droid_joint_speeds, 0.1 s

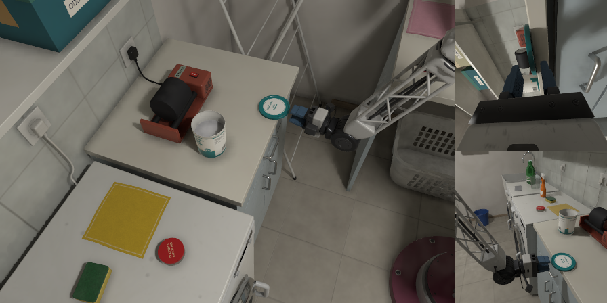R joints 7 13 38 105 0 -67 90, 865 -98 7, 99 -12 0, 0 0 -100, 34. Camera 717 709 957, 27 -50 -82, -92 -38 -6

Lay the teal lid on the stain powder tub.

[0.00, 0.06, -0.03, -0.09, 0.00, 0.06, 0.00, 0.64]
